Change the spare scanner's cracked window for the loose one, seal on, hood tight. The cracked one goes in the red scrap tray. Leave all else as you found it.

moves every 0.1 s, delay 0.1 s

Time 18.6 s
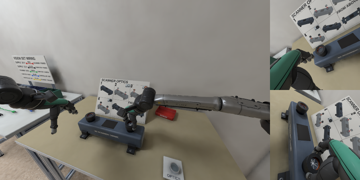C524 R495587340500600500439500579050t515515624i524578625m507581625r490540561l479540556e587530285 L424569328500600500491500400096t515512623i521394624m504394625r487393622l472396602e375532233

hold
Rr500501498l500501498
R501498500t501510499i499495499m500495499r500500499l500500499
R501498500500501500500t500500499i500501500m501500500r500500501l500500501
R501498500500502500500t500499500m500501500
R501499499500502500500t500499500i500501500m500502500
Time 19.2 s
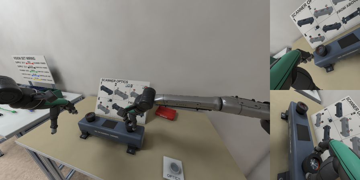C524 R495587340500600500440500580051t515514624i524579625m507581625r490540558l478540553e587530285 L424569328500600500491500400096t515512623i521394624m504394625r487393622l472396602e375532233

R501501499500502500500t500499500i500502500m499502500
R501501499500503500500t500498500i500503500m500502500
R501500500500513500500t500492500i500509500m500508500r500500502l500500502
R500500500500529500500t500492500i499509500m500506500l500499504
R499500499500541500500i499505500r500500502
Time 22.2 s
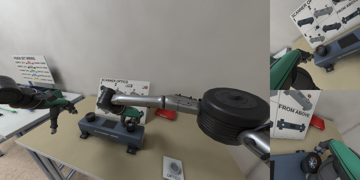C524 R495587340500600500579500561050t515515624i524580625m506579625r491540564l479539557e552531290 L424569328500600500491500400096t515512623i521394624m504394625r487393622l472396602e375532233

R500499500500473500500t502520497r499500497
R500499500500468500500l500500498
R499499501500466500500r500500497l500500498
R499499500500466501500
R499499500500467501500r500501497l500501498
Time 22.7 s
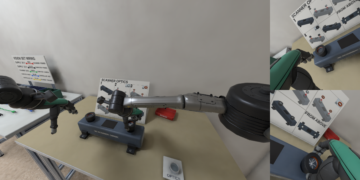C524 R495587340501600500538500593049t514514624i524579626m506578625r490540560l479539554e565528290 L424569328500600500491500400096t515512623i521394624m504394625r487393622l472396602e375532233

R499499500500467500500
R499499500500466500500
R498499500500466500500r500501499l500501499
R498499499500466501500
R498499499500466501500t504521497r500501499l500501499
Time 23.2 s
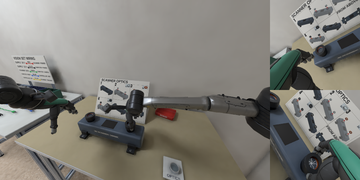C524 R495587341501600500478500597049t513514624i523579626m506578625r490541557l478541552e579529287 L424569328500600500491500400096t515512623i521394624m504394625r487393622l472396602e375532233

R498499499500466501500
R498499498500467500500
R498499498499467500500t506521497r499501499
R497499498499473501500
R498499498500486501500
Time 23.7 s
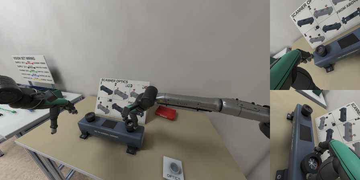C524 R495586341501600500426500568049t514514624i523579626m506578625r490542556l478542551e587533284 L424569328500600500491500400096t515512623i521394624m504394625r487393622l472396602e375532232

hold
Rt505522496i499491498m500491498r500501500
hold
R499500498
R501500501
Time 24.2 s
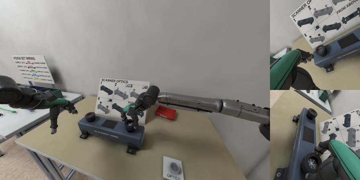C524 R495586341500600501422499562049t516514625i523579625m506577625r490543556l478542551e588535284 L424569328500600500491500400096t515512623i521394624m504394625r487393622l472396602e375532233

R502500502
R501497501t501522496i499490499
R500495500
R500493500
R501492500
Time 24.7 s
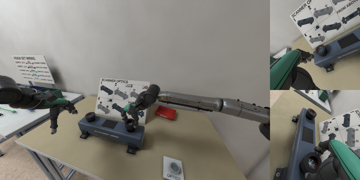C524 R495585341500600500422500562049t517514624i523580625m506577625r490543556l478542551e588535284 L424569328500600500491500400096t515512623i521394624m504394625r487393622l472396602e375532233

R501491500
R500489500t499521496i500489499
R500488500
R508490499499502500500
R523495497499507500500
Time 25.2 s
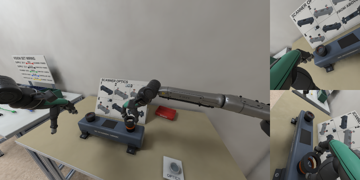C524 R496580341500600500422500562049t516515624i524580625m506577625r490543556l478542551e588533284 L424569328500600500491500400096t515512623i521394624m504394625r487393622l472396602e375532233

R538500495500512500500
R549505493500515500500
R553511492500516500500
R554517492500517500500
R551524493499517499500
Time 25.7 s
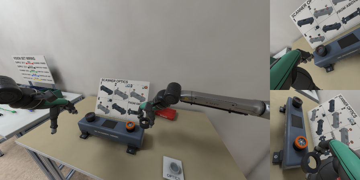C524 R518582339499600501439499579049t515515624i524580625m506577625r490543556l478542551e603533275 L424569328500600500491500400096t515512623i521394624m504394625r487393622l472396602e375532233

R548529494499517499500
R542534494500516500500
R536540493500516500500e516512481
R527541494499515499500
R516537497500513499500
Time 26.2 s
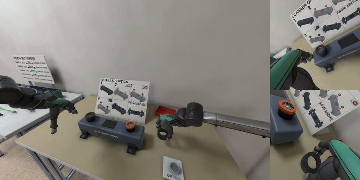C524 R539598336499600500463499593049t515515624i524580625m506577625r490543556l478542551e616539262 L424569328500600500491500400096t515512623i521394624m504394625r487393622l472396602e375532233

R507531499500509500500
R502524500
R501515500
hold
hold
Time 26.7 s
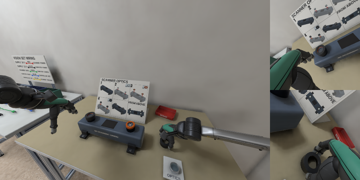C524 R543613335499600500476500597049t515515624i524580625m506577625r490543556l478542551e617544261 L424569328500600500491500400096t515512623i521394624m504394625r487393622l472396602e375532233

hold
R500500500t501516498i499491499m500493499
R500500500500499499500t500505500i499497500m500498500
R500500501500498500500t500499500i500501500m500501500
R500499501500498500500t500499500m500501500
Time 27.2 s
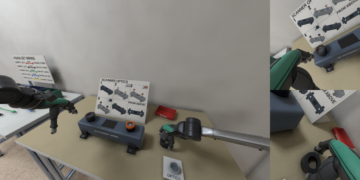C524 R544613335500600500475500597050t515514624i524580625m507578625r490543556l478542551e617544262 L424569328500600500491500400096t515512623i521394624m504394625r487393622l472396602e375532233

R500491500t500499500i500502500m500502500
R499480500t500498500i500503500m500502500
R495470501t500495500i500506500m500506500r500499501l500499501
R489464501t500490500i500510500m500511500r500500503l500499504
R477461503t500492500i500507500r500499504l500499503
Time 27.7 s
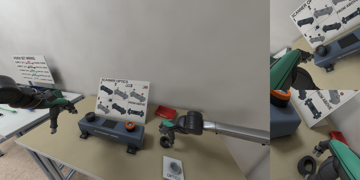C524 R542604335500600500473500596061t515509625i524586626m507583625r490542557l478541552e617542261 L424569328500600500491500400096t515512623i521394624m504394625r487393622l472396602e375532233

R466462504500501500500r500497505l501499505e481482522
R457465505t500499500r500497504l501499504
R452469506r500498504l501499504
R449475506r500500502
R448480506500501500500r500500502
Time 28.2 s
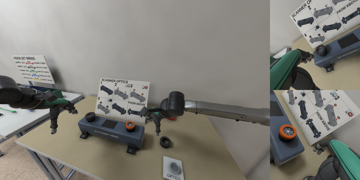C524 R522586338500600500474500597073t515502625i524591625m507591625r490539564l479539558e607534272 L424569328500600500491500400096t515512623i521394624m504394625r487393622l472396602e375532233

R447485505l500500501
R449489504500501500500r500501501
R459493503r500501501
R471496502
R486497502
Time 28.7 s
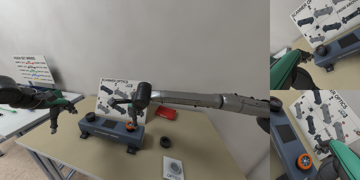C524 R498580340500600499476501597073t515503625i524591625m507591625r490540566l478539560e585530285 L424569328500600500491500400096t515512623i521394624m504394625r487393622l472396602e375532233

R496498501
hold
hold
R500508500
R500515500
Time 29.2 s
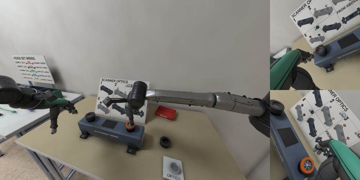C524 R495579340500600500476500597073t515503625i524591625m507591625r490540566l478539560e582529286 L424569328500600500491500400096t515512623i521394624m504394625r487393622l472396602e375532233

R500519499
R500517499
R500510500
R500503500
hold
